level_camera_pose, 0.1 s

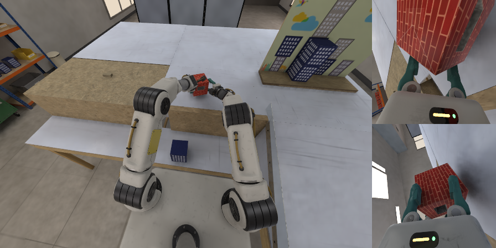R 155 521 694, -45 18 87, 6 98 -17, 55. L 30 519 676, 5 68 74, 19 72 -67, 55. Camera 858, 0 81 58, 100 0 0
R539630424455518587506598483055 L507630419505568574519572433055

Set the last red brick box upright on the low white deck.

R537630410451518585506598483055 L509630405504568574520572433055
